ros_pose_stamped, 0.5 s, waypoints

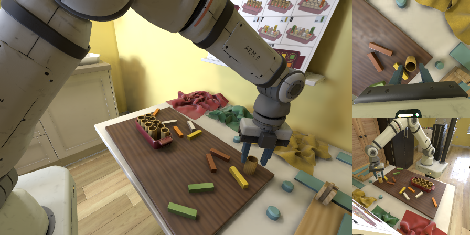R 649 -131 69, 0 0 -100, 77 -64 0, 43. Camera 285 -316 404, 43 75 -51, 87 -50 1
pose: {position: {x: 0.6492, y: -0.1310, z: 0.0688}, orientation: {x: -0.906, y: -0.424, z: 0.000, w: 0.000}}
gripper: {position: 0.0433}

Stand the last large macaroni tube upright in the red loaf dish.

pose: {position: {x: 0.6487, y: -0.1307, z: 0.0650}, orientation: {x: -0.906, y: -0.424, z: -0.001, w: 0.000}}
gripper: {position: 0.0273}
